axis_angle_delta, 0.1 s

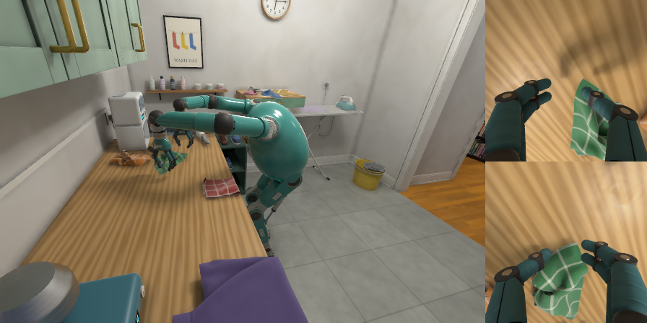R 537 110 936, -1 -2 -100, -96 27 0, 45, tips 0 -31 145, 12 31 147, -12 31 147. L 574 386 934, -2 0 -100, 92 -40 -2, 45, tips 0 32 146, 12 -30 146, -12 -30 146. Base. Camera 257 1335 1433, -5 -89 -44, -100 4 3

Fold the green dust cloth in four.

right position: -0.7 1.2 1.0; rotation: 0.18 -0.09 0.98 4.4; gripper: 4.5; thumb: 0.0 0.0 0.0; index: 0.0 0.0 0.0; middle: 0.0 0.0 0.0
left position: 0.8 -0.9 1.1; rotation: 0.09 -0.37 -0.93 1.3; gripper: 4.5; thumb: 0.0 0.0 0.0; index: 0.0 0.0 0.0; middle: 0.0 0.0 0.0
base: 0.0 0.0 0.0
